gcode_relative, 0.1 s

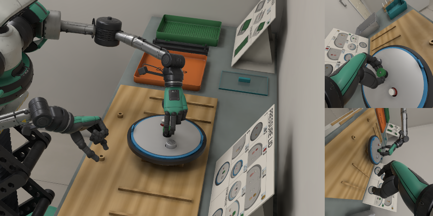R 460 -300 217, 63 -13 -76, 20 98 0, 24, tips 15 20 124, 15 74 126, 6 43 74, -10 40 66, -21 40 59. L 609 5 114, 1 0 -100, -26 97 0, 23, tips 16 -28 124, 24 -67 126, 6 -64 125, -10 -43 56, -22 -42 50. Base. Camera 781 -1453 1149, -11 83 -55, 98 17 6

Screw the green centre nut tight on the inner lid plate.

T1 G91 G1 X0.0 Y0.0 Z0.0 A0.0 B0.0 C0.0 S24.2
T2 G91 G1 X0.0 Y0.3 Z0.6 A0.0 B0.0 C0.0 S24.6
